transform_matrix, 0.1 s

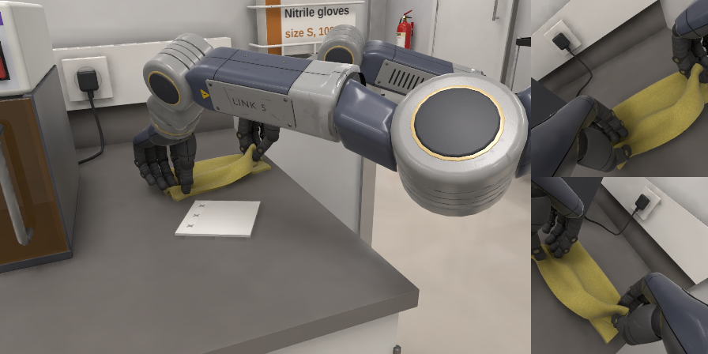R 667 23 24, 20 2 -98, 97 -13 19, 0, tips 16 46 121, 16 62 125, 3 54 123, -13 54 122, -27 55 109. L 730 165 19, 5 -14 -99, -85 51 -12, 11, tips 15 -34 125, 21 -59 126, 4 -60 125, -12 -61 121, -28 -63 109. Camera 333 671 277, 41 -83 -38, -91 -42 -4
right matrix: 0.123 0.973 0.196 0.667 0.991 -0.129 0.019 0.023 0.044 0.192 -0.981 0.024; gripper: 0.000; thumb: 0.016 0.046 0.121; index: 0.016 0.062 0.125; middle: 0.003 0.054 0.123; ring: -0.013 0.054 0.122; little: -0.027 0.055 0.109
left matrix: -0.521 -0.852 0.051 0.730 -0.848 0.511 -0.139 0.165 0.092 -0.116 -0.989 0.019; gripper: 0.011; thumb: 0.015 -0.034 0.125; index: 0.021 -0.059 0.126; middle: 0.004 -0.060 0.125; ring: -0.012 -0.061 0.121; little: -0.028 -0.063 0.109

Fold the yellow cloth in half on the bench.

right matrix: 0.123 0.973 0.195 0.668 0.991 -0.129 0.019 0.023 0.044 0.191 -0.981 0.024; thumb: 0.021 0.075 0.103; index: 0.019 0.039 0.116; middle: 0.004 0.046 0.120; little: -0.027 0.056 0.109
left matrix: -0.521 -0.852 0.049 0.733 -0.849 0.510 -0.139 0.163 0.093 -0.114 -0.989 0.015; gripper: 0.002; thumb: 0.015 -0.038 0.125; index: 0.021 -0.052 0.125; middle: 0.004 -0.056 0.125; ring: -0.012 -0.056 0.122; little: -0.028 -0.059 0.109
